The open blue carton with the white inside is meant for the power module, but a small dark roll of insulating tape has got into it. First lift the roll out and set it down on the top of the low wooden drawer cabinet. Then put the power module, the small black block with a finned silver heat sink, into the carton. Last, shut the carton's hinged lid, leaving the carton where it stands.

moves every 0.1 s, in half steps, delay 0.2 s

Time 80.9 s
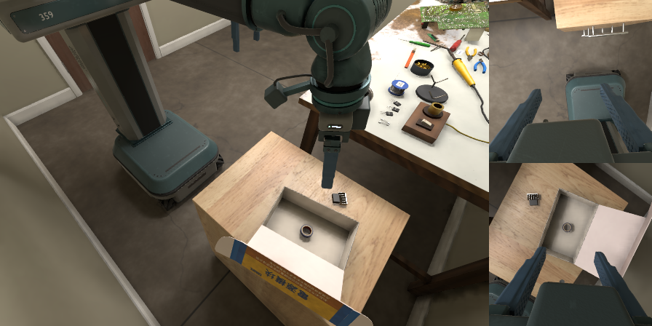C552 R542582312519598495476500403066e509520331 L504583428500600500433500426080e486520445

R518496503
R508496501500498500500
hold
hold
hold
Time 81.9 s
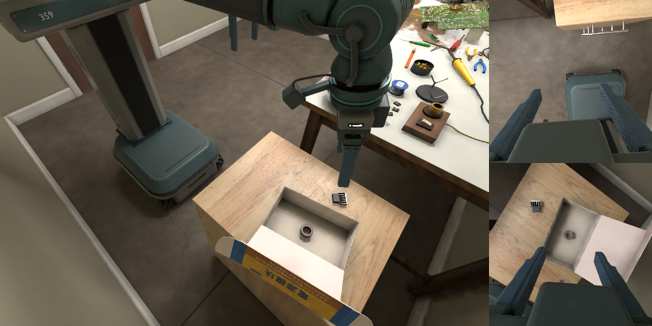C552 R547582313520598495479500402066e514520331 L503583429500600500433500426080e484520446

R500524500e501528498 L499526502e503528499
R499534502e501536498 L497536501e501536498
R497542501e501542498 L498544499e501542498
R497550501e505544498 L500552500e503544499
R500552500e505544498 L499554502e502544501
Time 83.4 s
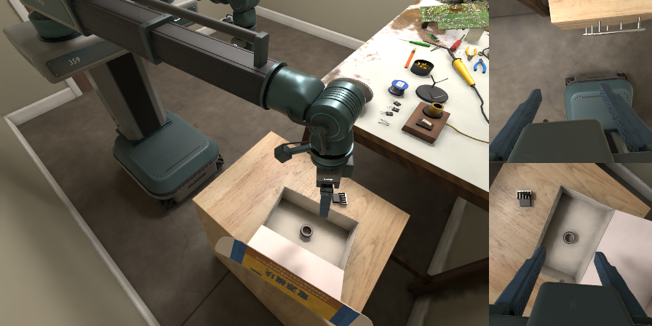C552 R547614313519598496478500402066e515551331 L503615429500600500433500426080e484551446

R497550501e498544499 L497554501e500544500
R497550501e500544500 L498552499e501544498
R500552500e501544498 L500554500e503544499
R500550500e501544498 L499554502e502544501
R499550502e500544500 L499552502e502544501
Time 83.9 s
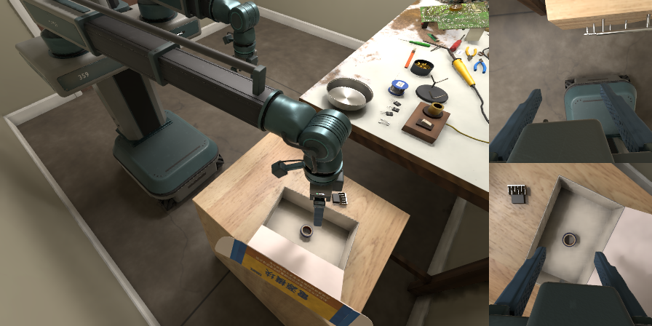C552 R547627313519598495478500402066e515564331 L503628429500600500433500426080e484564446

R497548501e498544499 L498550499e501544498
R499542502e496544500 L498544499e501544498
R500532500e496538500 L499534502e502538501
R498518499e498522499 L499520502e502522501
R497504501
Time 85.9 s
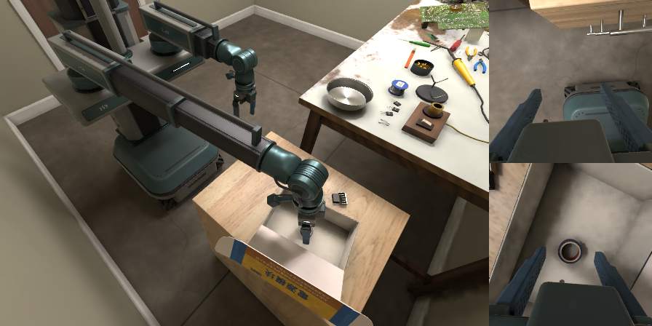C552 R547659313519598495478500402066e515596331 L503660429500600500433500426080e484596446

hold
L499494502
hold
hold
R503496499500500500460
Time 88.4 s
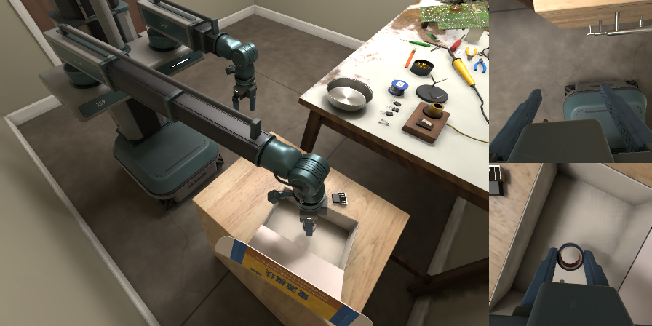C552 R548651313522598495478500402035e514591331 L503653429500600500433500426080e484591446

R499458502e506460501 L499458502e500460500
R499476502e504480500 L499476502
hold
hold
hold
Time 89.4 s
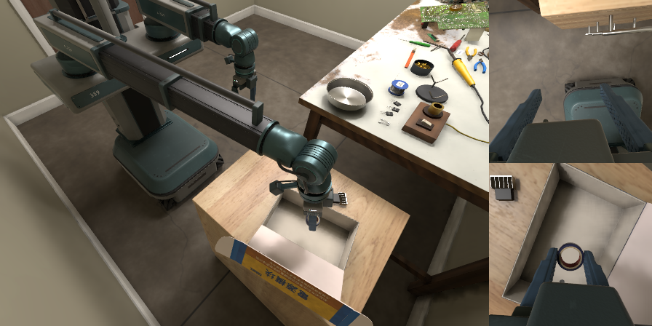C552 R548643314521598496478500402035e515581331 L503644429500600500433500426080e484581446

R527496660500492500500
R520496657500492500500
R511496622500494500500
R503496564
R499498522
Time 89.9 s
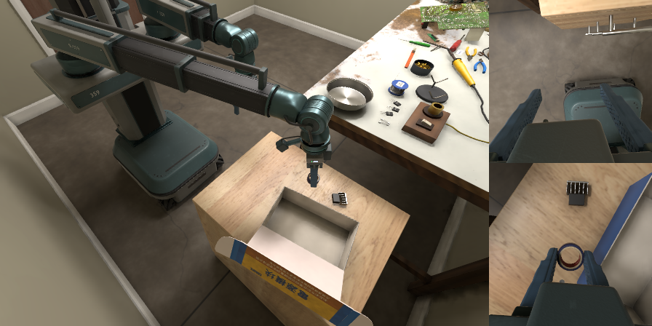C552 R555643349520598496485500401035e519581360 L503644429500600500433500426080e484581446

hold
hold
hold
R498500499 L498502499
R500512500e501516498 L498512499e501516498
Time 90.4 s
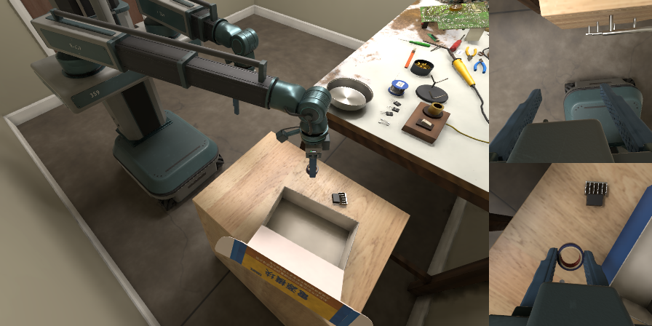C552 R555643354520598497485500401035e519581367 L503644429500600500433500426080e484581446

R499526502e501530498 L500528500e502530501
R499542502e503540499 L499542502e502540501
R497552501e505544498 L497552501e500544500
R498552499e505544498 L498554499e500544500
R500550500e503544497 L500552500e501544498
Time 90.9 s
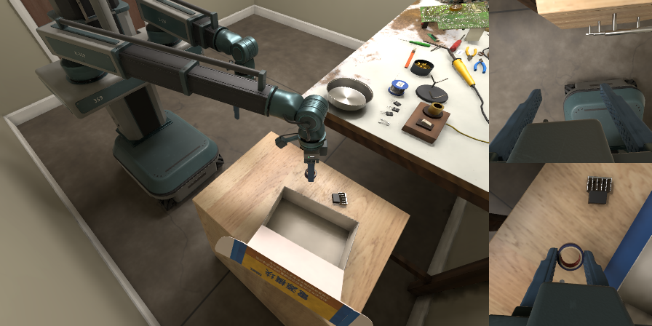C552 R555650354520598497485500401035e519587367 L503651429500600500433500426080e484587446

R500552500e503544499 L499554502e502544501
R497548501e500544500 L499550502e500544500
R497536501e496540500 L498538499e500540500
hold
hold
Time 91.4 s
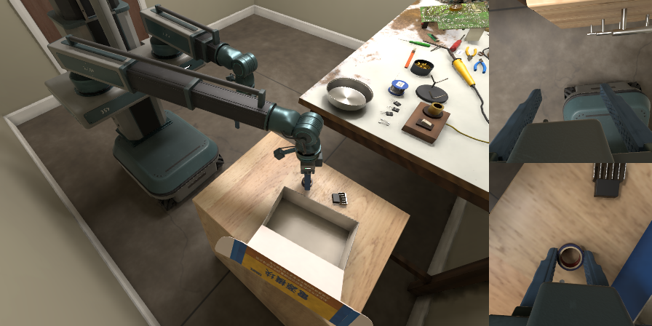C552 R555662354520598497485500401035e520600367 L503664429500600500433500426080e484600446

hold
hold
hold
R500496500500498500535
hold
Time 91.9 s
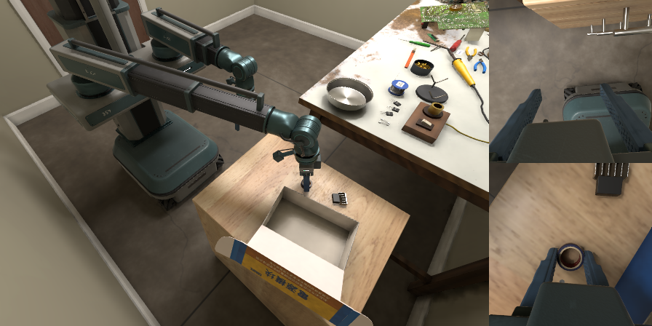C552 R555664354521598497485500401035e519602367 L503665429500600500433500426080e484602446

R497496501500500500500
R497496501
hold
hold
hold
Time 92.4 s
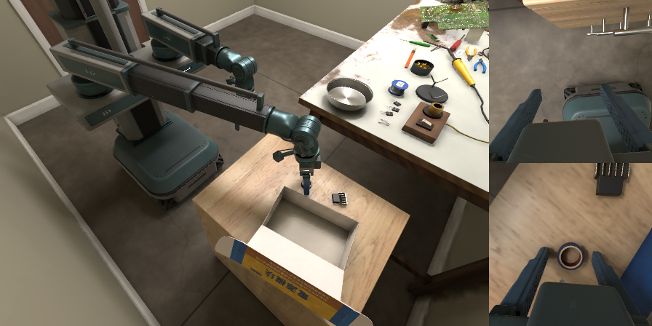C552 R555664354520598497486500401066e519602367 L503665429500600500433500426080e484602446

hold
hold
hold
hold
L499496502
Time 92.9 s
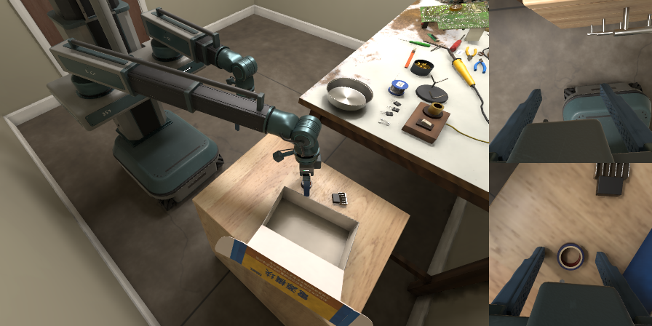C552 R555664354520598497486500401070e519602367 L503665429500600500433500426080e484602446

R500486500e500490500 L499488502e502490501
R500472500e500476500 L500472500e500476500
R497462501e500466500 L498462499e500466500
R497464501e500468500 L497464501e500468500
R500478500e500482500 L497478501e500482500
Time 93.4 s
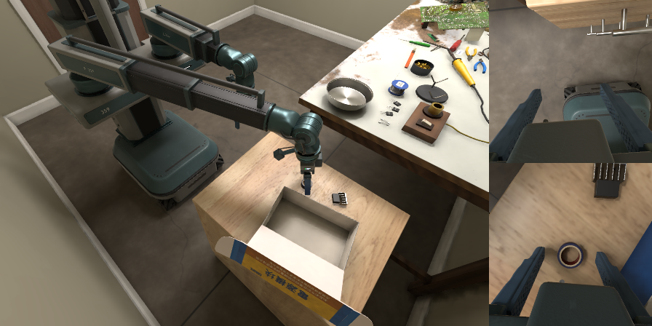C552 R555660354520598497486500401070e519600367 L503662429500600500433500426080e484600446

L500492500
hold
R497496501
hold
hold
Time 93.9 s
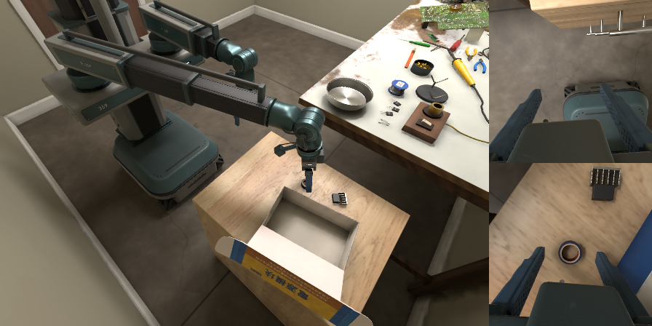C552 R555657354520598497486500401070e520595367 L503658429500600500433500426080e484595446

R514494493500500496500
R534490482498500488500
R556486472498498484500
R572482464498496480500
R579480462497496477500
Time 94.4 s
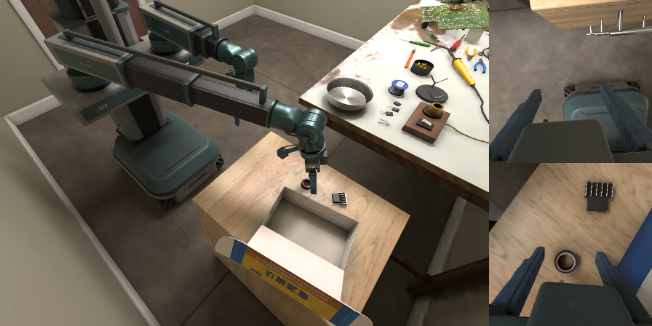C552 R560656351526597497486500401070e521595365 L503658429500600500433500426080e484595446

R577476463497498477500
R564476469498498480500
R545480476498498484500
R523486486498498490500
hold
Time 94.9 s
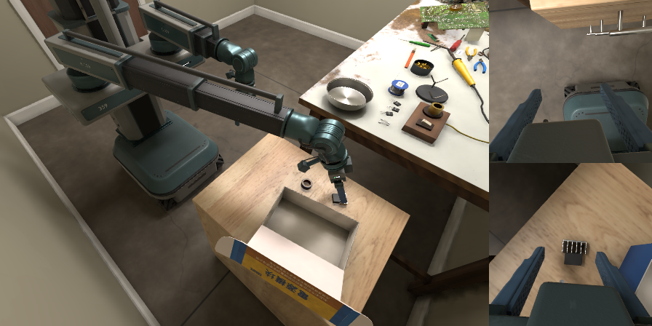C552 R579652341544590495489500401070e529595357 L503658429500600500433500426080e484595446

R500494500
hold
hold
hold
hold
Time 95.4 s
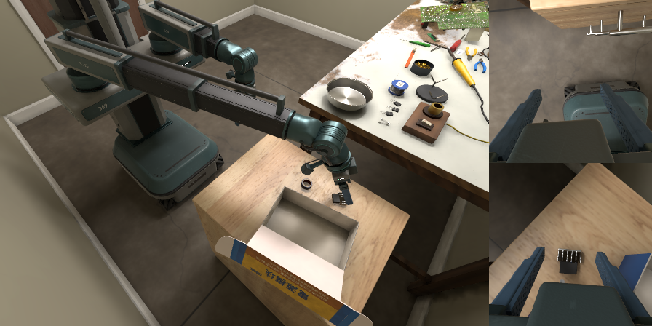C552 R581651340546588495490500401070e530595355 L503658429500600500433500426080e484595446

R497496501
hold
hold
hold
R499502502e500506500 L497504501e500506500
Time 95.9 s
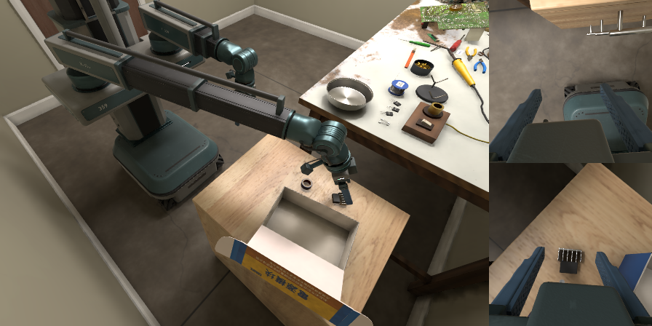C552 R581651340546588495490500401070e530595355 L503658429500600500433500426080e484595446

R499516502e500522500 L497518501e500522500
R499534502e503536499 L500536500e502536501
R498544499e503544499 L500544500e503544499
R498542499e501544498 L500544500e500544500
R498532499e498538499 L497536501e500538500
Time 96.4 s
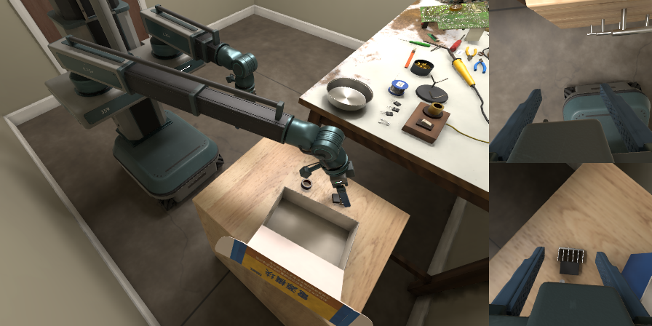C552 R581657340546589495490500401070e530600355 L503664429500600500433500426080e484600446

R499516502e500522500 L497518501e500522500
hold
hold
L500496500
hold
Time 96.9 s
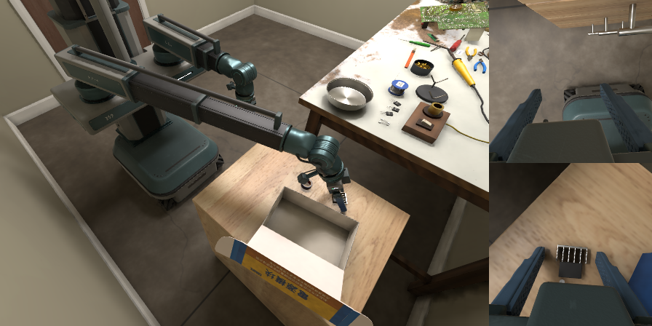C552 R581663341546588495490500401070e530608355 L503671429500600500433500426080e484608446

R498496499500500500460
R498496499500500500460
R498496499500500500460
hold
R499496502501500498460
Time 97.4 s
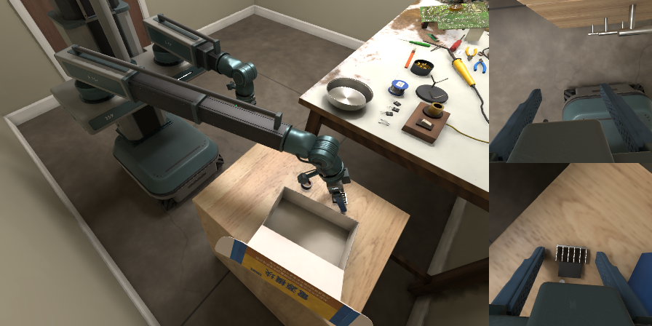C552 R581663340546588495490500401067e530608355 L503670429500600500433500426080e484608446

R499496502501500498460
R500496500500500500490
R498496499500500500490
R497496501500500500490
hold
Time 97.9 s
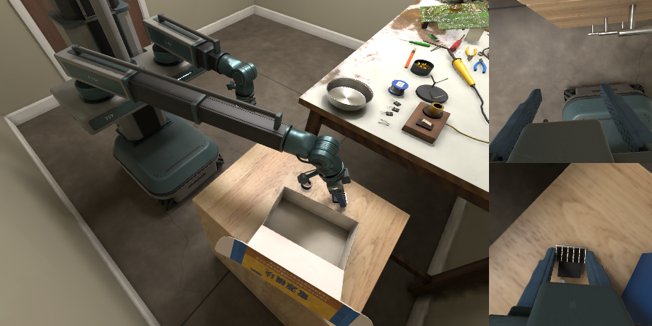C552 R581663340546588495490500401039e530608355 L503671429500600500433500426080e484608446

hold
hold
hold
hold
hold
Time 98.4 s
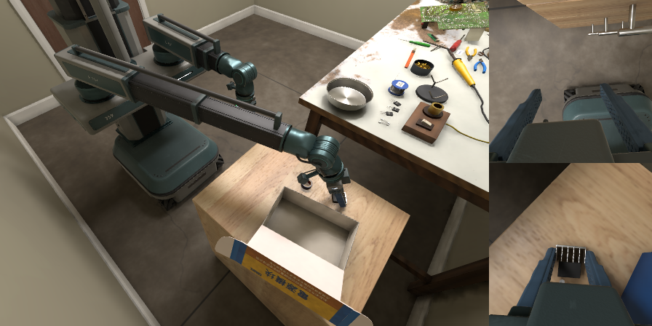C552 R581663340546588495490500401039e530608355 L503671429500600500433500426080e484608446

hold
R500496500
hold
hold
hold
